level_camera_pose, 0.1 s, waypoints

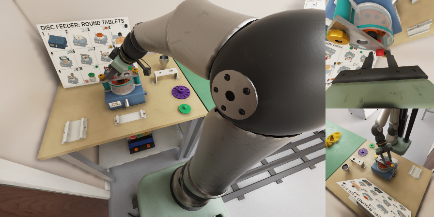R -214 324 442, -70 70 17, -23 0 -97, 37. Base. Camera 485, 0 79 62, 100 0 0
R447581360430570517477500403037 B500500500

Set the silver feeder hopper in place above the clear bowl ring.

R454575360430570517477500403037
